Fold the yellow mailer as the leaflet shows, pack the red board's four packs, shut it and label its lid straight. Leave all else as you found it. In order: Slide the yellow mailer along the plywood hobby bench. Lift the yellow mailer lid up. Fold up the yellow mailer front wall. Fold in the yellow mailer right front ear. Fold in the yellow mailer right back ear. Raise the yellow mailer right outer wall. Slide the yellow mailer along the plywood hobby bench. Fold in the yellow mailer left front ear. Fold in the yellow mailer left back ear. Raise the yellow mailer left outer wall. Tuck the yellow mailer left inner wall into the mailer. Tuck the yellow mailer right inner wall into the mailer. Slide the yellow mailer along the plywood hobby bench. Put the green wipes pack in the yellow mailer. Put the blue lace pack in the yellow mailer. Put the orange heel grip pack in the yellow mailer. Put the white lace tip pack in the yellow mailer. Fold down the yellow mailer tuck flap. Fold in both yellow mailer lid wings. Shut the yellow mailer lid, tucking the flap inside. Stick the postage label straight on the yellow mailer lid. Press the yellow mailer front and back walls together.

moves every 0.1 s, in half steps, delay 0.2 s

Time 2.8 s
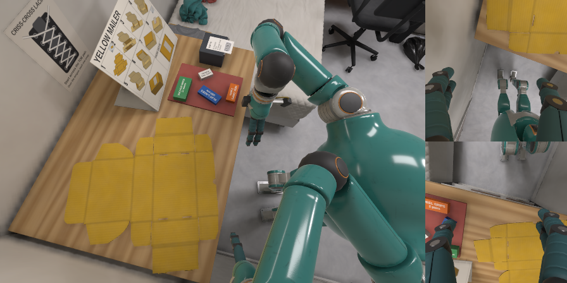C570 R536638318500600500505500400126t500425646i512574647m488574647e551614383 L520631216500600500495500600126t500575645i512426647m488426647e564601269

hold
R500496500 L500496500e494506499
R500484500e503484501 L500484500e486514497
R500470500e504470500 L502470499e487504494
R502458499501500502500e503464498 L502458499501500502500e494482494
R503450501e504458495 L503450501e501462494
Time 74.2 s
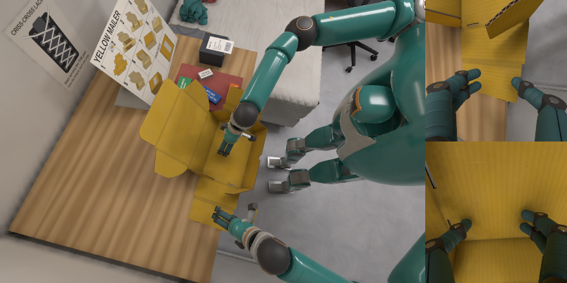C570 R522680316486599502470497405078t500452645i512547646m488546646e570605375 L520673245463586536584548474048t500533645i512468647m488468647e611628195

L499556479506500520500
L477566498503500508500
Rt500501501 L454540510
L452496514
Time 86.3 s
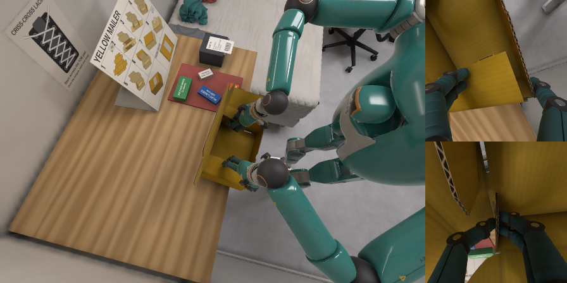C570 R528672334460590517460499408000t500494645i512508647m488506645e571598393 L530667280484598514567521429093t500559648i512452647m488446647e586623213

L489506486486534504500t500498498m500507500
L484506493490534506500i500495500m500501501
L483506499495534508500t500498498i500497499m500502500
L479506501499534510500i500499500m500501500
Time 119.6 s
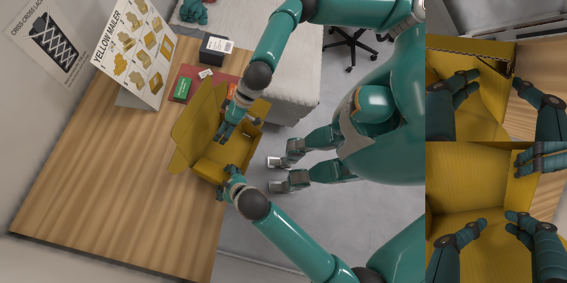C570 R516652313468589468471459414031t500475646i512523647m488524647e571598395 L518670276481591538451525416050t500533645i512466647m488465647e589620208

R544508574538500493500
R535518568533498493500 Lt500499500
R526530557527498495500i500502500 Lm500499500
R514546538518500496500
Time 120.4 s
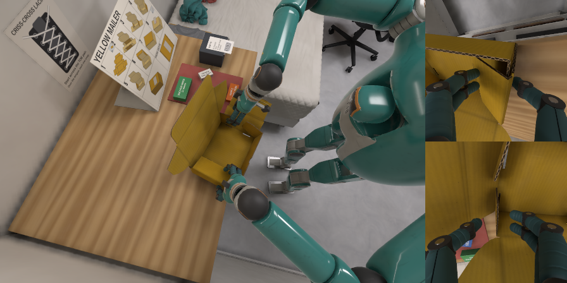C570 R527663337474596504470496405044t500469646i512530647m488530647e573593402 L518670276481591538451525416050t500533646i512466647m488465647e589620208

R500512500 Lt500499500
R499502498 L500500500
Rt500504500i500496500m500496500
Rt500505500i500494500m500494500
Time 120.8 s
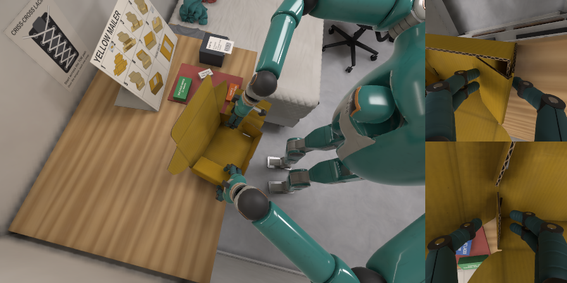C570 R527669337474596504470496405044t500469646i512530647m488530647e573596401 L518670276481591538451525416050t500533646i512466647m488465647e589620208

Rt500505500
Rt500505500i500494500m500494500
Rt500505500i500494500m500494500
Rt500505500i500494500m500494500
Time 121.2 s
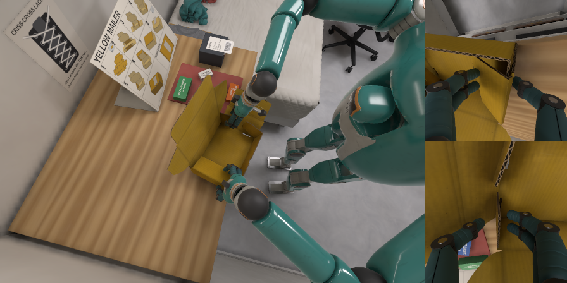C570 R527669337474596504470496405034t500474646i512524647m488525647e573596401 L518670276481591538451525416050t500533646i512466647m488465647e589620208

Rt500505500i500494500m500494500
Rt500505500i500494500m500494500
Rt500505500i500494500m500494500
Rt500505500i500494500m500494500
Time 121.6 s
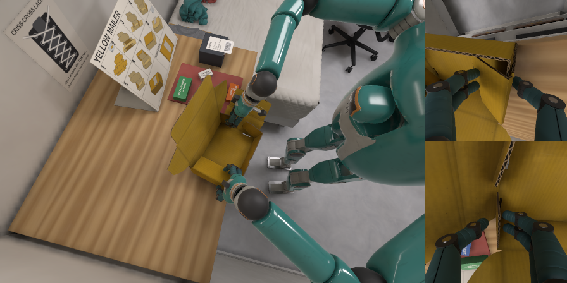C570 R527669337474596504470496405020t500480646i512517647m488518647e573596401 L518670276481591538451525416050t500533646i512466647m488465647e589620208

Rt500505500i500494500m500494500
Rt500505500i500494500m500494500
Rt500505500i500494500m500494500
Rt500505500i500494500m500494500
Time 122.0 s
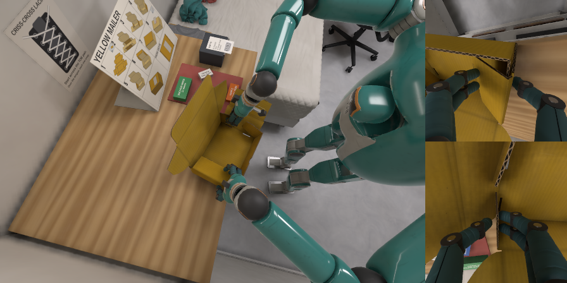C570 R527669337474596504470496405007t500486646i512510647m488511647e573596401 L518670276481591538451525416050t500533646i512466647m488465647e589620208

Rt500505500m500496499
Rt500505498i500496498m500495498
Rt500514492i500489494m500488494
Rt500523487i500482490m500481490
Rt500525485i500480489m500479489
L498500501500502500500t500499500i500502500
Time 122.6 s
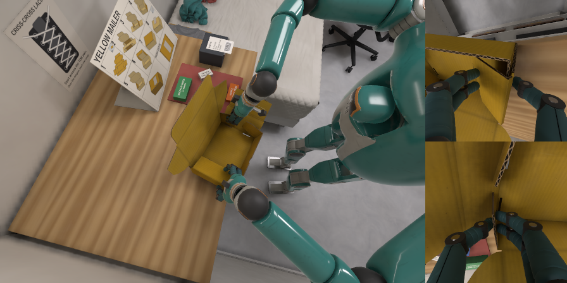C570 R527670337474596504470496405000t500491645i512505647m488506647e573596401 L518670276481591538451525416050t500533646i512466647m488465647e589620208

Rm500479489 L495492503505508492500t500499500i500501500
R500500500501502502500 L491484508510512486500t500501500i500499500
R503502493506510506500m500480489 L491486508508508490500t500502500i500498500m500498500
R507506484509520511500 Lm500501500
R508508479511526514500 Lm500501500
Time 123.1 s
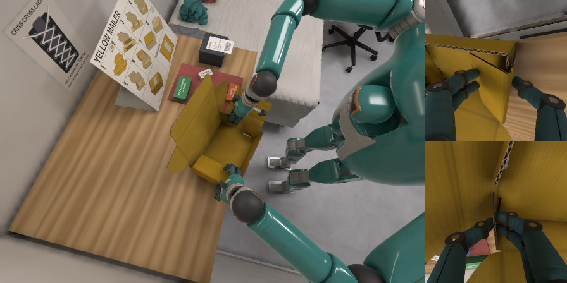C570 R527669337473596504470496405000t500491645i512505646m488505647e573596401 L517668277488590542448530420051t500534646i512466647m488465647e586620210

R511510479512526516500 Lm500501500
R507518484508520514500
R505526490505512508500 Lt500502500i500497500m500497500
R503522498504506502500 L502502499498486497500t500503500i500496500m500496500
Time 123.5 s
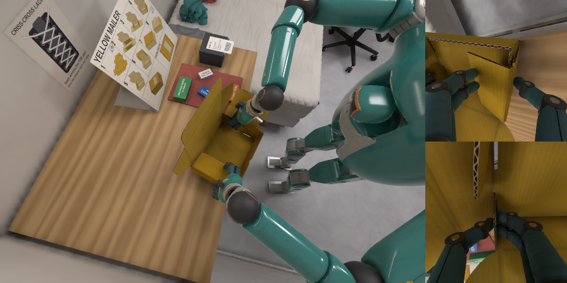C570 R528671334466593517454499411000t500491645i512505647m488505646e571597392 L517668277490590543448532421054t500536646i512464647m488465647e586619211

R504520500502502499500 L504502495496472493500i500496500m500497500
L505500492496464493500t500506499i500493499m500494500
L502498492496462493500t500504499i500496499m500497500
L503498493495464492500t500507500i500493500m500493500
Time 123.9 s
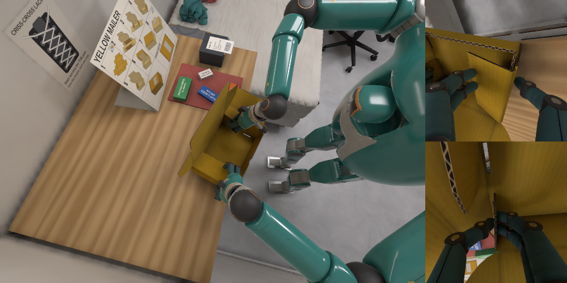C570 R528672332462590522448499415000t500491645i512505646m488504646e570599388 L518668277488591540457532415060t500538646i512461647m488463647e586619211

L503496493495464492500t500503500i500498500m500496500e499488494
L505494492495464492500t500508500i500494500m500491500
L505496492495464492500t500504500i500498500m500496500
L506496494496464490500t500510500i500491500m500490500
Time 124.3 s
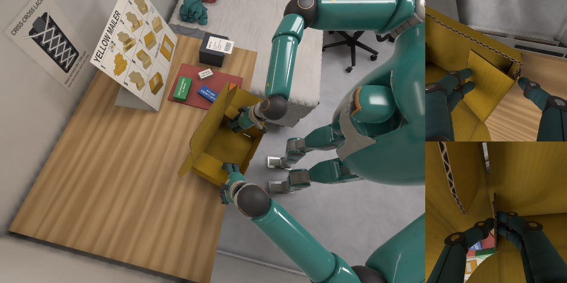C570 R528672332462590522448499415000t500491645i512505646m488504646e570599388 L519668275483593533485530406072t500545646i512455647m488457647e587618209

L506496494496464490500t500503500i500497500m500497500
L510496494495464489500t500509500i500490500m500490500
L513498494495464489500t500502500i500498500m500498500
L512498497498464489500t500510500i500491500m500491500
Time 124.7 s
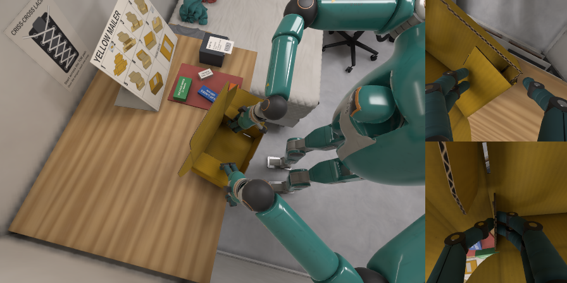C570 R528672332462590522448499415000t500491645i512505646m488504646e570599388 L520667273481595525513527405087t500553646i512448647m488448647e587617209

L512498500500464488500t500512500i500488500m500488500
L511498503503464486500
L510496508507466489500
L507498512510466489500
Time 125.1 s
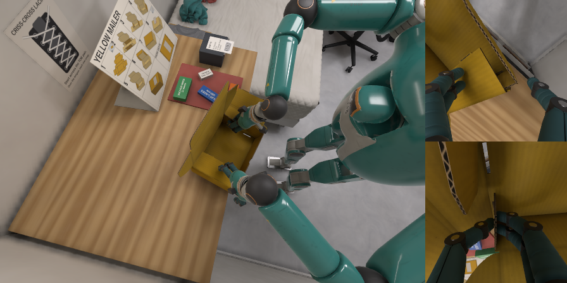C570 R528672332462590522448499415000t500491645i512505646m488504646e570599388 L523667272484597518541523412107t500562646i512439647m488439647e586617209

L506498517512466493500t500497500i500503500m500502500
L503496520516468495500t500493500i500502500m500502500
L500494519521470496500t500497500
L497490514525474503500t500497501i500502501m500502501
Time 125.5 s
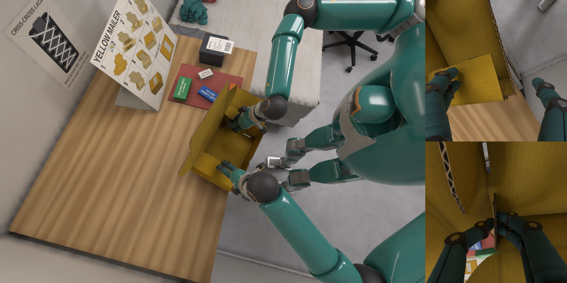C570 R528672332462590522448499415000t500491645i512505646m488504646e570599388 L526666275487597521565524428117t500567646i512434647m488434647e586619210

L494486509529478508500t500494501i500506501m500506501
L489486502529482513500t500496501i500504501m500504501
L488486496528484515500t500502500i500500499m500500499
L492492495521490511500t500507499i500496499m500496499
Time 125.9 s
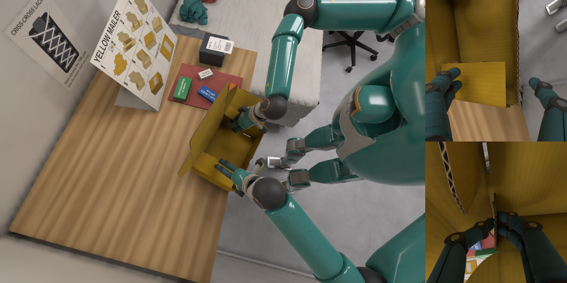C570 R528672332462590522448499415000t500491645i512505646m488504646e570599389 L525664278480591535577537448107t500561647i512437648m488437648e591622207

hold
Lt500504499
L498500501
hold
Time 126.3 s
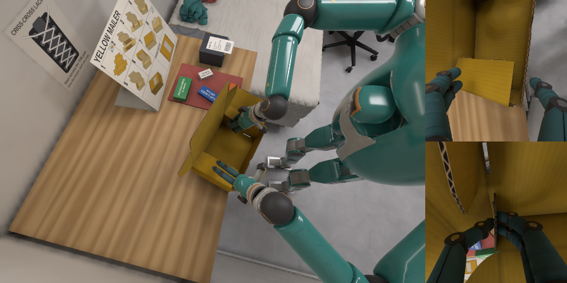C570 R528672332462590522448499415000t500491645i512505646m488504646e570599389 L523662278470584546577549460112t500565646i512436647m488436647e597625203

hold
L500502500
L500504500
hold
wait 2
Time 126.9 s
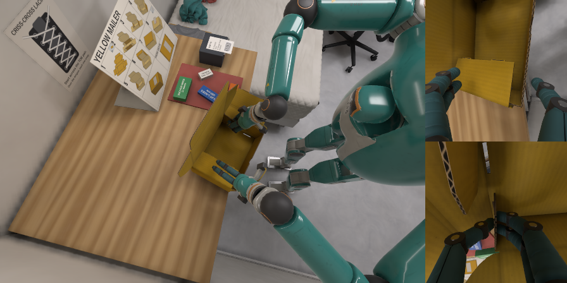C570 R528672332462590522448499415000t500491645i512505646m488504646e570599389 L524662278470584546577549460114t500566646i512435647m488435647e597625203

L491506508491506496500t500495500i500504500m500504500
L485510517484512493500t500490500i500508500m500508500
L480510522482514490500t500495500i500501500m500501500
L484512520482512490500t500489501i500507501m500507501
L490506514490508495500t500480502i500514502m500514502
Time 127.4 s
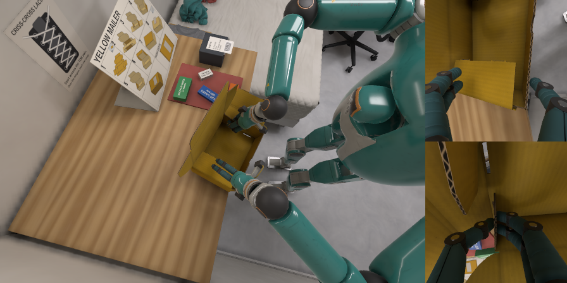C570 R528672332462590522448499415000t500491645i512505646m488504646e570599389 L522663280474587542577545454105t500562646i512439647m488439647e593624206

Lt500471501i500521502m500521502
Li500516501m500516501
Lt500479496i500515498m500515498
R503520501 Lt500518498i500488498m500488498
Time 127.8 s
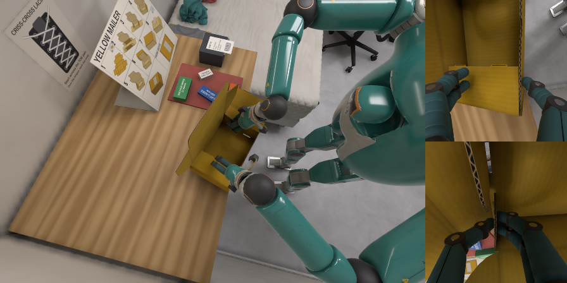C570 R528672332462590522448499415000t500491645i512506646m488504646e570599388 L520665282481591536575537446076t500546647i512452649m488452649e587623212

Lt500525498i500485498m500485498
L497502499t500528498
Lt500509499i500494499
Lt500499500
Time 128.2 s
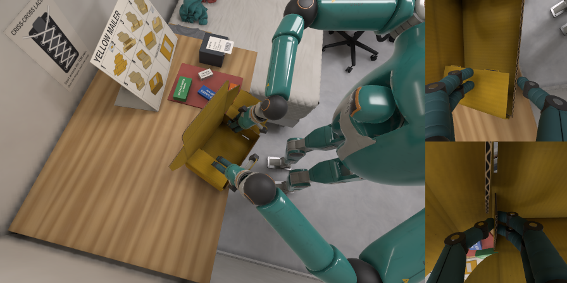C570 R529672332462590522448499415000t500491645i512506646m488504646e570599389 L520664283481591536575537446080t500549646i512452648m488452648e587623212

Lt500495501
hold
L487500487500496500500t500501500i500496500m500496500
L469498465499490498500
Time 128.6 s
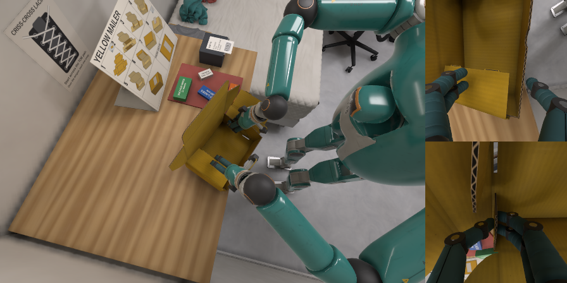C570 R529672332462590522448499415000t500491645i512506646m488504646e570599389 L520665282481591536575537446093t500557645i512447647m488447647e587623212

L464502461496488493500t500501500i500499500m500499500
L472512475492494486500
L485514491492498486500t500499500
L495510496
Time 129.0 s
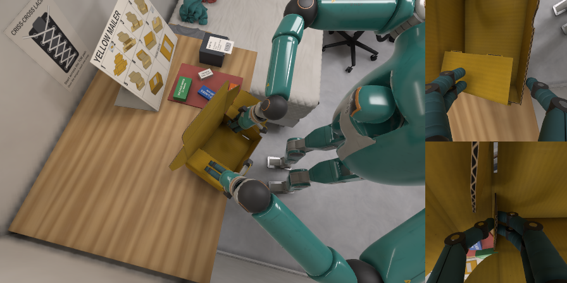C570 R529672332462590522448499415000t500491645i512506646m488504646e570599389 L515664277481592534579535450096t500557645i512444647m488444647e586621212

L496514498t500498500
L493514500499498498500t500493500i500504500m500506501
L491516501500498500500t500488501i500508501m500510502
L489516502t500483500i500512500m500514501
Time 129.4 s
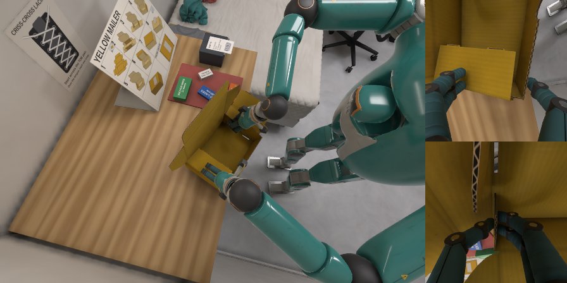C570 R529672333462590522448499415000t500491645i512506646m488504646e570599388 L514665276485594531581530449095t500556645i512445647m488443646e583620215

L491518501501498497500t500483499i500512500m500515501
L493518500t500485499i500511500m500516501
Lt500485498i500509499m500517500
Lt500485498i500507499m500519500
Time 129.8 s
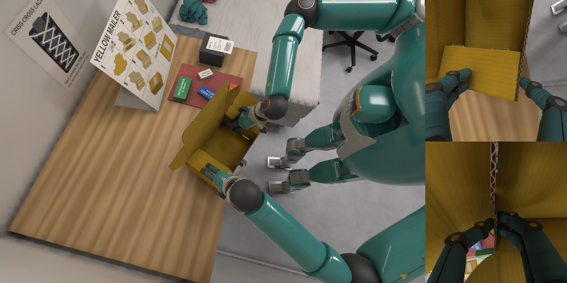C570 R529672333462590522448499415000t500491645i512506646m488504646e570599388 L513665277482593532580533450076t500545646i512456647m488448646e584621215

Lt500488499i500502500m500517501
Lt500493500i500497501m500514501
Lt500496500i500494500m500512501
L497518502t500498500i500493500m500509501
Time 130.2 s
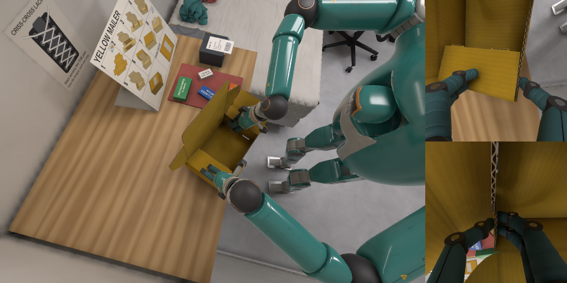C570 R529672333462590522448499415000t500491645i512506646m488504646e570599388 L513665277482593533580533450071t500544645i512464646m488448646e584621215

L500520507496498493500t500499500i500494500m500508501
L505520511495500492500t500499500i500495500
L508522516494502490500t500499500m500507501
L507524519490502487500t500499500m500507501
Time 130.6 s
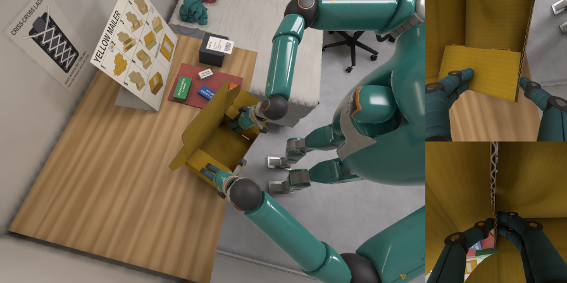C570 R529672332462590522448499415000t500491645i512506646m488504646e570599388 L513665277482593531580533450076t500546645i512457647m488448645e583621215

L505526516485502483500t500499500i500498500
L503526512482502483500m500507501
L498524508479502482500t500499500
L496518505480500484500
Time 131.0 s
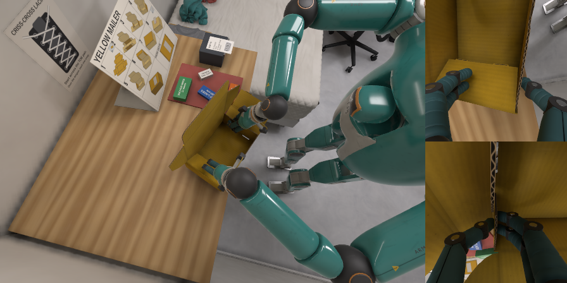C570 R529672333462590522448499415000t500491645i512506646m488504646e570599389 L514668280489596525581523446078t500547645i512454647m488449646e580620220

hold
hold
L499506498499500498500
hold
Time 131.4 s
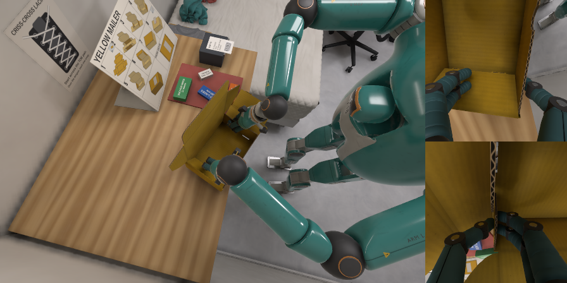C570 R529672332462590522448499415000t500491645i512506646m488504646e570599389 L514670281497599515582511444078t500547645i512454647m488452646e575618227

hold
L497508492494512501500
L496510486489526502500t500501501i500498500m500500501
L492508484486530504500t500504500i500496500m500497501
L492508484487530506500t500505500i500495500
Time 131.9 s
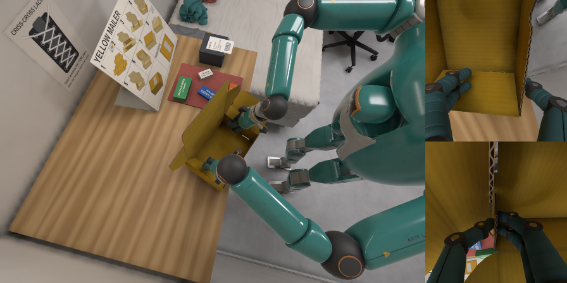C570 R529672332462590522448499415000t500491645i512506646m488504646e570599389 L514670280496599512578510438078t500547645i512454647m488452646e575618227

L493506485487532506500t500507500i500494500m500494500
L493508485489532505500t500505500i500497500m500495500
L492508486490530506500t500505500i500495500m500493500
L490508487491530508500m500494500e499488494
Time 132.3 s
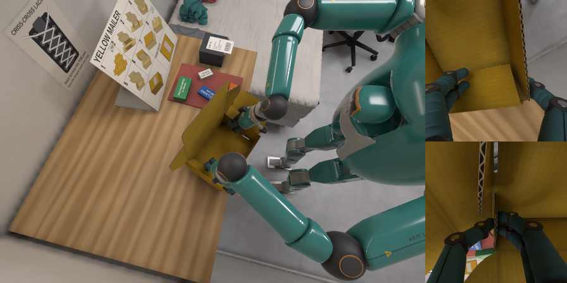C570 R529672332462590522448499415000t500491645i512506646m488504646e570599389 L513671277494600504560507420089t500554646i512448647m488447647e575616227

L488506489491532508500
L486504492493532507500t500493500i500504500m500503500
L484508501493532507500i500504500m500510500
L483508506493532507500t500490500i500508500m500512500
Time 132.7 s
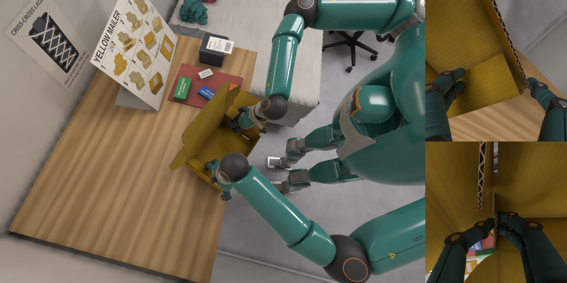C570 R529672332462590522448499415000t500491645i512506646m488504646e570599388 L511672274488599499538504408097t500557646i512444647m488441647e575614226

L483508511494532506500t500492500i500511500m500498500
L483508511496530505500i500510500
L488506507498518504500t500496500i500504500
Lt500507500i500499500m500503500
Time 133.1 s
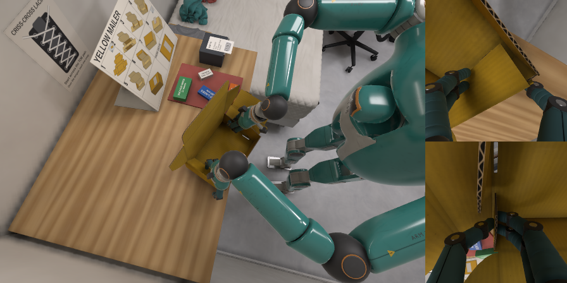C570 R529672332462590522448499415000t500491645i512506646m488504646e570599388 L508673276483598498514501401079t500546646i512454647m488446647e574614227

Lt500503500i500502499m500508500
L499502498500500500500i500503500m500508501
Lt500496500i500505500m500509501
Lt500496500i500504500m500508501
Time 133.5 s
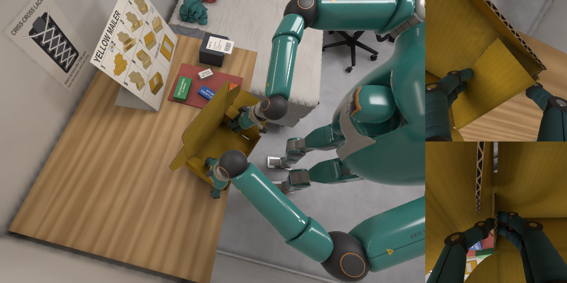C570 R529672332462590522448499415000t500491645i512506646m488504646e570599388 L507673277481598499509501400080t500548646i512458646m488445646e574614227

Li500504500m500508500
Lt500498500
L497504499500502500500t500498500i500503500m500507500
L494504501502516499500t500496500i500504500m500508500
